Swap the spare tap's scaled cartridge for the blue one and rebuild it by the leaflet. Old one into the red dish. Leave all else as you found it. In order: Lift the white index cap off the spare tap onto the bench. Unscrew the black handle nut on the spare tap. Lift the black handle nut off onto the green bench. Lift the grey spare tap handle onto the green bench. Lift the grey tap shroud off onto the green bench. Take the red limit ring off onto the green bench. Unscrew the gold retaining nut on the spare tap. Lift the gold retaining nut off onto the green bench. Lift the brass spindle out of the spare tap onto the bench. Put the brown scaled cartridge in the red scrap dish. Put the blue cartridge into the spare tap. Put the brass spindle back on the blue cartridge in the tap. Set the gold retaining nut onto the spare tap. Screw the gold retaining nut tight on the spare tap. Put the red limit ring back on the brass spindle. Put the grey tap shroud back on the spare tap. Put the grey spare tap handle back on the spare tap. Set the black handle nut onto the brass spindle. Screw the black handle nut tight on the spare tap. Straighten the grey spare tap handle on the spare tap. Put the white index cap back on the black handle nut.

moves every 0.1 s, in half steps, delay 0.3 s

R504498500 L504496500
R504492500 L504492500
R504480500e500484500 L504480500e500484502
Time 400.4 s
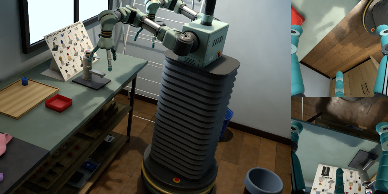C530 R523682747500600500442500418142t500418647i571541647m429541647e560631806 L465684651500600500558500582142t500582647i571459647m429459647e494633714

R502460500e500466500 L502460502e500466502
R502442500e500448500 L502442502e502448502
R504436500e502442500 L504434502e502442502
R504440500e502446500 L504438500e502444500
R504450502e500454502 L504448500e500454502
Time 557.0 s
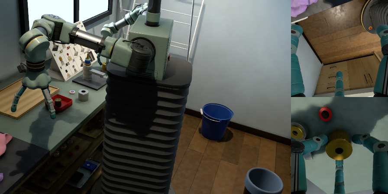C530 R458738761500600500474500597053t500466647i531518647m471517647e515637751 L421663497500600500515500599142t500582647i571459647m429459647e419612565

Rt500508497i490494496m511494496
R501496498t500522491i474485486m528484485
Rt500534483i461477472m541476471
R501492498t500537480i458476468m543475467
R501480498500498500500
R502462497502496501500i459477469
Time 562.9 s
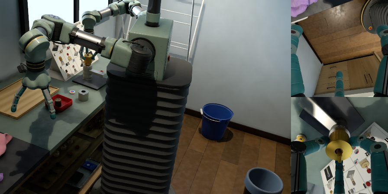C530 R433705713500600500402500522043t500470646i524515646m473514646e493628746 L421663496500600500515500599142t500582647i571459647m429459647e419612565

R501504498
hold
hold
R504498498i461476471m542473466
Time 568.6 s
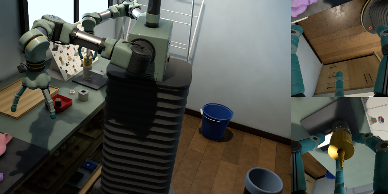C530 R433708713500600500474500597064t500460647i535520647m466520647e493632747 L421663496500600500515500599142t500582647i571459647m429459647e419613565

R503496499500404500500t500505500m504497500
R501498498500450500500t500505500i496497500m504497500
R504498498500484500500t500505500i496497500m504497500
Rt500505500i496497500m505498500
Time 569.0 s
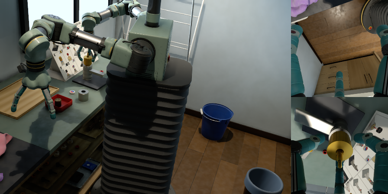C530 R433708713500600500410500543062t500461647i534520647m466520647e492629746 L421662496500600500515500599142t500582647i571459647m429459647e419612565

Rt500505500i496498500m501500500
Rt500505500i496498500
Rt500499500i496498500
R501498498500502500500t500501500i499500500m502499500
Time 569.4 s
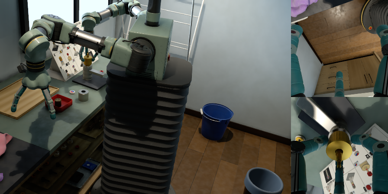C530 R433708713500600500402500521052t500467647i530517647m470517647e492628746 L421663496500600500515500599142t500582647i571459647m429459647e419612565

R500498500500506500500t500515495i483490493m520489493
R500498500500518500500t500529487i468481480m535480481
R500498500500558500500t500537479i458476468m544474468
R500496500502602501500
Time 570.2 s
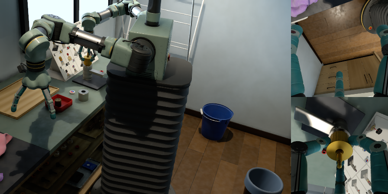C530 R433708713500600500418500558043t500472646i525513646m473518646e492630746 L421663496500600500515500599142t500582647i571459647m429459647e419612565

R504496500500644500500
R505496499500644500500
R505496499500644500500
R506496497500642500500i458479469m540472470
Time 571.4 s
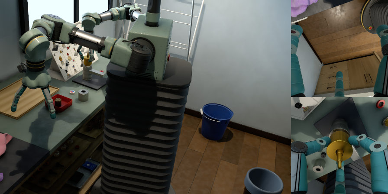C530 R433708714500600500600500491043t500472646i525513646m473518646e495638747 L421662497500600500515500599142t500582647i571459647m429459647e419612565

R501496489500644500500
R501496491500644500500
R499494490499642502500
R498494492499634502500t500527487i466484480m533478480
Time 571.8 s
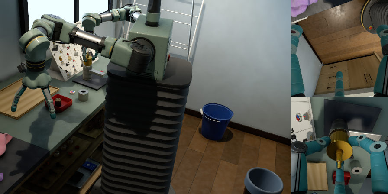C530 R433708714500600500557500418043t500472646i525514646m473517646e495640747 L421663497500600500515500599142t500582647i571459647m429459647e419612565

R498496492499592502500t500510497i487494496m512491496
R497496494500538500500t500499500i501500500m500501500
R497496494500462500500t500498500i501501500m498501500
R498496496500404500500t500498500i502503500m497502500e491484499
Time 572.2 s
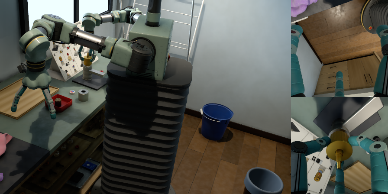C530 R434708714500600500485500401043t500472646i524514646m472517646e496644747 L422663497500600500515500599142t500582647i571459647m429459647e419612565

R498496496500366500500t500498500i502503500m496502500
R499496497500356500500t500493500i508505500m494503500
R502496497500356500500t500492500i508505500m496501500
R504498498500356500500t500495500
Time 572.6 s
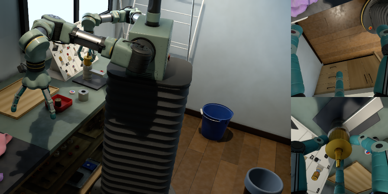C530 R433708713500600500500500400051t500467647i528516647m470518647e495644746 L421663496500600500515500599142t500582647i571459647m429459647e419612565

R504498498500356500500i502501500
R502496497500356500500
R501496498500356500500i499499500
R502496497500356500500
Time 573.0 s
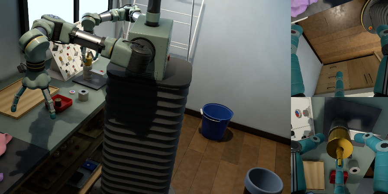C530 R433708713500600500569500428064t500460647i535520647m466520647e494640747 L421663496500600500515500599142t500582647i571459647m429459647e419612565

R503498499500356500500i499500500e496482500
R504498498500356500500
R503496499500356500500
R502498497500356500500
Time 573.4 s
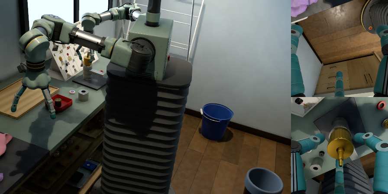C530 R433708713500600500598500518064t500460647i535520647m466520647e494638747 L421663496500600500515500599142t500582647i571459647m429459647e419612565

R501498498500356500500
R501496498500356500500
R501496498500356500500
R501496498500356500500e491480499
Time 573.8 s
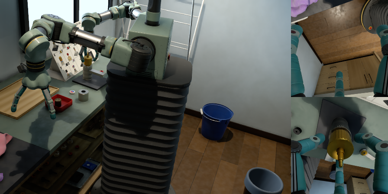C530 R433708713500600500558500582064t500460647i535520647m466520647e493635747 L421663496500600500515500599142t500582647i571459647m429459647e419612565

R502498497500356500500
R504496498500356500500
R503496499500356500500
R503496499500364500500t500505500i496498500m504498500
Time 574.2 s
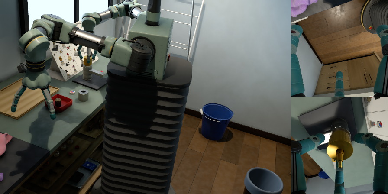C530 R433708713500600500464500593064t500460647i535520647m466520647e493632746 L421663496500600500515500599142t500582647i571459647m429459647e419612565

R501498498500404500500i496497500
R501496498500450500500t500505500i496497500m504497500
Rt500505500i496497500m504497500
Rt500505500i496498500m504497500
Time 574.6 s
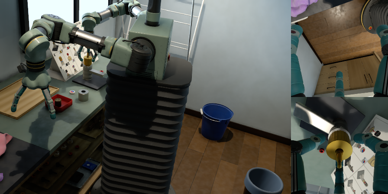C530 R433708713500600500406500534060t500462647i533519647m467519647e492629746 L421663496500600500515500599142t500582647i571459647m429459647e419612565

Rt500505500i496498500m505498500
Rt500501500i496498500m500501500
Ri496498500
Rt500503499i499499499m503498499
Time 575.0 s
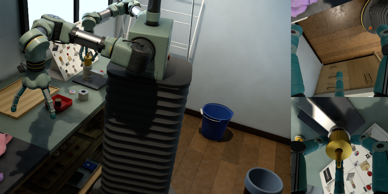C530 R433708713500600500402500522050t500468647i528516647m471516647e492629746 L421663496500600500515500599142t500582647i571459647m429459647e419612565

R501498498500506500500t500517494i483490492m520488492
R503498499500518500500t500530486i467481480m536479479
R503498499500558500500t500538479i459476469m544474468
R503496499500600500500m542474468
R502496497500630500500t500536480i459478470
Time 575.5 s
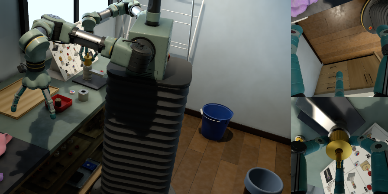C530 R433708713500600500403500524045t500469647i525514646m473516646e492629746 L421663496500600500515500599142t500582647i571459647m429459647e419612565

R502496497500642500500m540472469
R502496497500644500500i458479469e496510500
R502496497500644500500
R504496498500642500500
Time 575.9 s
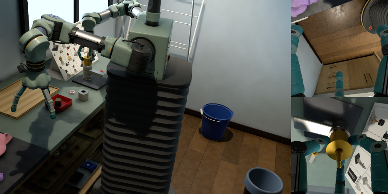C530 R433709713500600500432500574043t500471646i526513646m475518646e493630746 L421663497500600500515500599142t500582647i571459647m429459647e419612565

R504496498500642500500m539471469
R505496496500644500500
R503496495500644500500
R503496495500644500500
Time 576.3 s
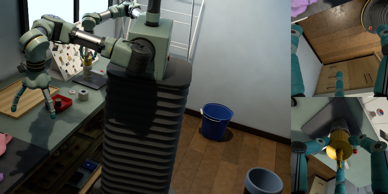C530 R433709713500600500513500599043t500471646i525513646m475518646e493633747 L421663497500600500515500599142t500582647i571459647m429459647e419612565

R503494495500644500500i457479470m539470469
R503494495500644500500
R504496493500644500500e497514498
R504496493499642502500e497508498
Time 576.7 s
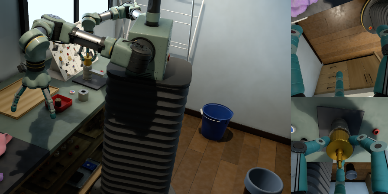C530 R433709714500600500578500563043t500471646i526513646m475518646e494636747 L421662497500600500515500599142t500582647i571459647m429459647e419612565

R502496492499642502500e497510498
R502496492499642502500
R501496494500644500500i457480470m539470469
R500496493500644500500
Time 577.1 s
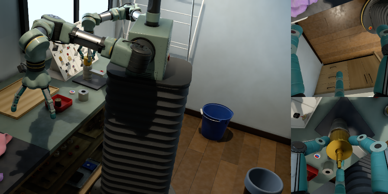C530 R433709714500600500595500470043t500471646i525514646m475517646e494638747 L421663497500600500515500599142t500582647i571459647m429459647e419612565

R500496493500644500500
R500496493499642502500
R499496495499634502500t500528487i466484480m532476479
R499496495500592500500t500510497i487494496m512491496
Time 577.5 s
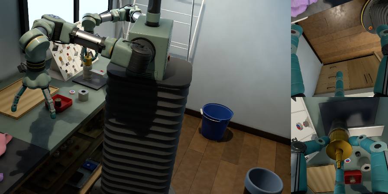C530 R433709714500600500548500412043t500471646i525514646m474516646e495641747 L422662497500600500515500599142t500582647i571459647m429459647e419612565

R499496495500538500500t500499500i501500500m500501500
R498496496500462500500t500498500i502501500m499501500
R499496497500406500500t500498500i502502500m498502500
R499496497502368501500t500498500i503503500m497502500
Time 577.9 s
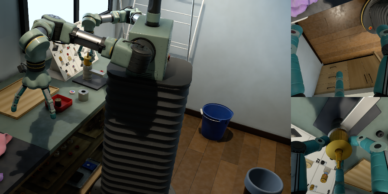C530 R434709713500600500471500404044t500470646i525514646m473516646e495644746 L422663497500600500515500599142t500582647i571459647m429459647e419612565

R501498498502358501500t500493500i508504500m494503500
R504498498500356500500t500492500i507504500
R503498499500356500500t500496500m496501500
R503496499500356500500e489476498
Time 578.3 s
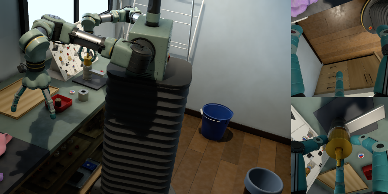C530 R433708713500600500522500402053t500465647i529516646m470518647e495643746 L421663496500600500515500599142t500582647i571459647m429459647e419612565

R501496498500356500500t500501500
R501496498500356500500
R502498497500356500500
R501498498500356500500
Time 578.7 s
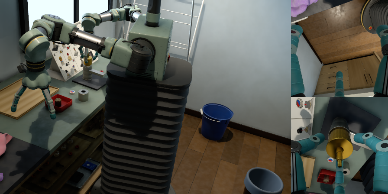C530 R433709713500600500589500454064t500459647i535520646m466520647e494640747 L421663496500600500515500599142t500582647i571459647m429459647e419612565

R504496498500356500500
R503496499500356500500
R504496498500356500500
R503496499500356500500
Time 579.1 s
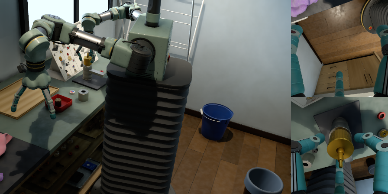C530 R433709713500600500592500539064t500460647i535520646m466520647e494636747 L421663496500600500515500599142t500582647i571459647m429459647e419612565

R501496498500356500500
R501498498500356500500
R501498498500356500500e489482498
R501496498500356500500
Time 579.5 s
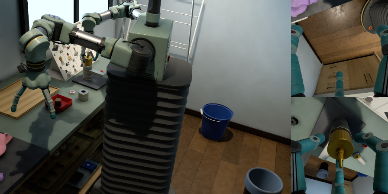C530 R433709713500600500528500596064t500460647i535520646m466520647e493634747 L421663496500600500515500599142t500582647i571459647m429459647e419612565

R501496498500356500500
R502496497500356500500
R504498498500364500500t500504500i497498500m504498500
R503496499500404500500t500505500i496498500
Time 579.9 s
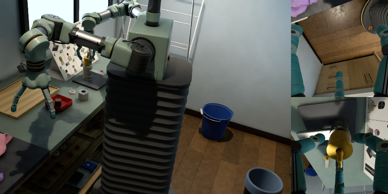C530 R433708713500600500444500583064t500460647i535520646m466520647e493631746 L421662496500600500515500599142t500582647i571459647m429459647e419612565

R503498499500450500500t500505500i496498500m504497500
R501496498500484500500t500505500i496498500m504497500
Rt500505500i496498500m504497500
R501496498t500505500i496498500m504498500
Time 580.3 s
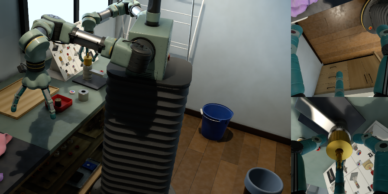C530 R433709713500600500403500525057t500464647i532518646m469518647e492629746 L421663496500600500515500599142t500582647i571459647m429459647e419612565

Rt500502500i496498500m500501500
Rt500499500i496498501
Rt500501499i500500501m501499499
R501498498500506500500t500516495i484491493m519489493
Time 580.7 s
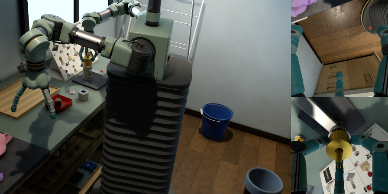C530 R433709713500600500402500521049t500468647i528516646m471516647e492629746 L421663497500600500515500599142t500582647i571459647m429459647e419612565

R503498499500518500500t500529487i468481481m534480481
R501496498500556500500t500537479i459476468m543475468
R502496497500596500500t500536480m541475469
R502496497500626500500m540475470
R502496497502636501500e496512500
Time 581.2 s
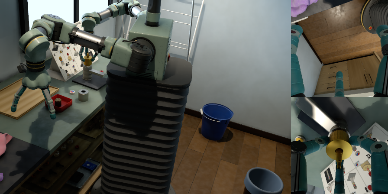C530 R433709713500600500403500525044t500470646i526515646m474516646e492629746 L421663497500600500515500599142t500582647i571459647m429459647e419612565

R502496497502638501500
R502496497500638500500
R502496497499636502500
R502494497500636500500
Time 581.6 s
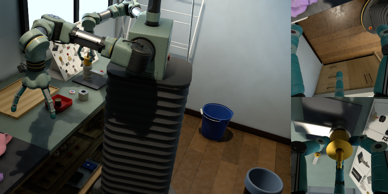C530 R433709713500600500431500572043t500471646i525515646m474516646e493631746 L421663497500600500515500599142t500582647i571459647m429459647e419612565

R502494497500636500500
R502494497500638500500e497512498
R502494497500638500500
R503496495500638500500
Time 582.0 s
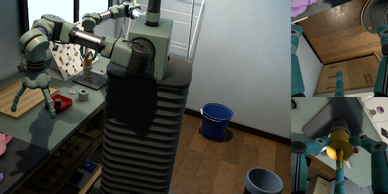C530 R433709713500600500517500599043t500471646i526515646m474516646e493634747 L421663497500600500515500599142t500582647i571459647m429459647e419612565

R503494495500636500500
R503494495500636500500
R503494495500636500500
R503496495500638500500e498512499
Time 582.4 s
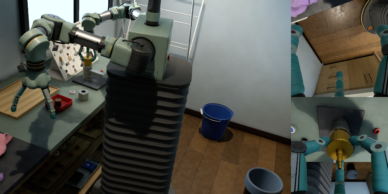C530 R433709713500600500585500553043t500471645i526515646m475516646e494636747 L421662497500600500515500599142t500582647i571459647m429459647e419612565

R503496495500638500500
R503498495500638500500
R501498494500636500500t500535481m539474470
R501500494500632500500
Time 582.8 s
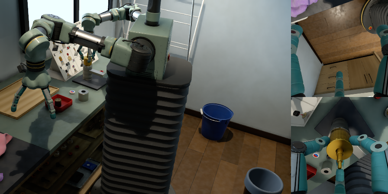C530 R433709714500600500596500473043t500471646i526515646m475516646e495639747 L421663497500600500515500599142t500582647i571459647m429459647e419612565

R501500494500608500500
R501502494500578500500
R500502496500548500500
R501502494500530500500m538473471
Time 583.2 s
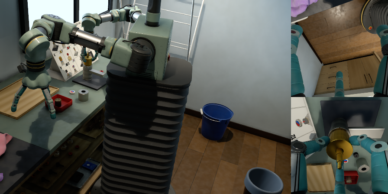C530 R433709714500600500545500411043t500471646i526514646m475516646e495641747 L421662497500600500515500599142t500582647i571459647m429459647e419612565

R503502495500520500500
R503502495500516500500
R503502495500514500500
R502502497498510499500i457480469m536471472
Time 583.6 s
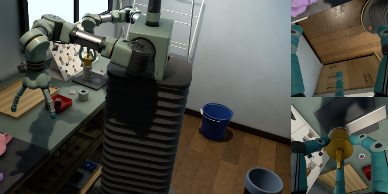C530 R433709713500600500509500400043t500470646i527513646m476516645e495643746 L421663496500600500515500599142t500582647i571459647m429459647e419612565

R500500496498508499500
R500500496500506500500
R500500496500506500500m535469471
R500500496500506500500
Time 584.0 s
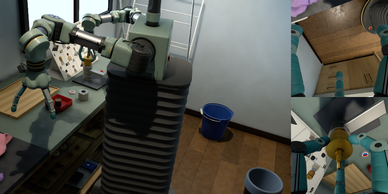C530 R433709713499600501501501400043t500470646i527511645m477517645e495643746 L421663497500600500515500599142t500582647i571459647m429459647e419612565

R500500496500506500500i456483469m534468471
R500500496500506500500
R500500496500506500500
R500500496500506500500m533467471
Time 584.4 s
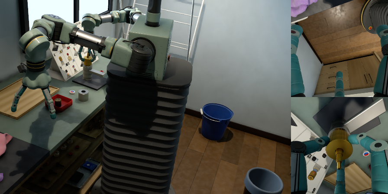C530 R433709713500600500497500400043t500470646i527511645m477518645e495644746 L421663497500600500515500599142t500582647i571459647m429459647e419612565

R500500496500506500500
R500500496500506500500t501535481i456484469
R500500496500506500500
R500500496500506500500
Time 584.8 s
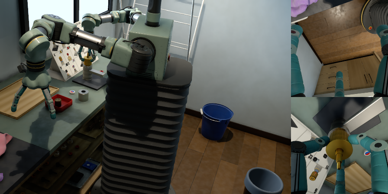C530 R433709713500600500494500400043t500470646i527511645m476517645e495644746 L421663497500600500515500599142t500582647i571459647m429459647e419612565

R500500496500506500500t501536481i456484469m533466471
R500500496500508500500
hold
R499500497500508500500
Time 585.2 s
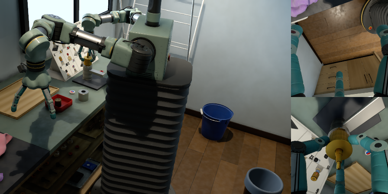C530 R433709713500600500491500400043t500470646i527511645m476517645e495644746 L422663497500600500515500599142t500582647i571459647m429459647e419612565

Rt501536481i456485470m533466471
R499500497500508500500
R499500497500508500500
hold
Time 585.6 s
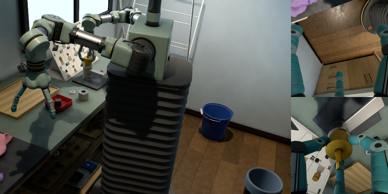C530 R433709713500600501487500401043t500470646i526512645m475516645e495644746 L421663497500600500515500599142t500582647i571459647m429459647e419612565

R499500497498506499500t501536481m533465470
R499500497498508499500
R499500497500508500500
R499500497500508500500
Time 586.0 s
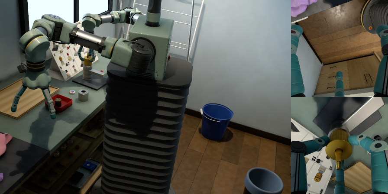C530 R433709713500600501484501401043t500470646i526512645m475516646e495644746 L422663496500600500515500599142t500582647i571459647m429459647e419612565

R499500497500506500500
R499500497500508500500
R501498498500498500500t501536481i456485470m533465470
hold
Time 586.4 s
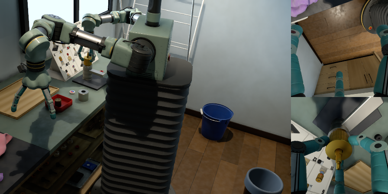C530 R433709713500600500480500402043t500470646i525512645m474515646e495644746 L422663496500600500515500599142t500582647i571459647m429459647e419612565

R501498498500498500500
hold
hold
Rt501525489i470486483m526474482
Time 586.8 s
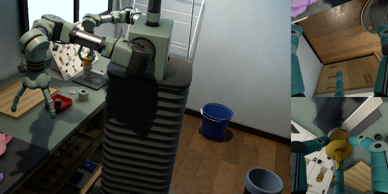C530 R433709713500600500481500402043t500470646i525513645m474515646e495644746 L421663497500600500515500599142t500582647i571459647m429459647e419612565

R499494497500504500500t500506499i492497498m506493498
R501482498t500499500i500501500m499500500
R501466498500502500500t500498500i501502500m498501500
R501442498t500498499i502502499m497501499
R504424498t500506499i493497498m508496498
R506414501500496500500t500521493i475487489m525486489
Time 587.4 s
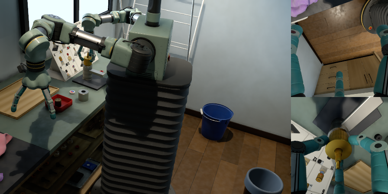C530 R433709713500600501480500402046t500468647i526513646m473515646e495644746 L421663496500600500515500599142t500582647i571459647m429459647e419612565

R511416509500492500500t500532485i463479476m538479476
R522432531500484500500t500497502i505503503m496503503
R534454557501478498500t500486507
R548486581501470498500i518512510
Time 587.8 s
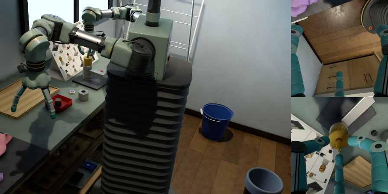C530 R433697713499600500480500402031t500475644i519511643m480511643e496639747 L421663496500600500515500599142t500582647i571459647m429459647e419612565

R556512595500466500500
R558542596500462500500t500499500
R555564589500460500500
R547586575501458498500t500499500
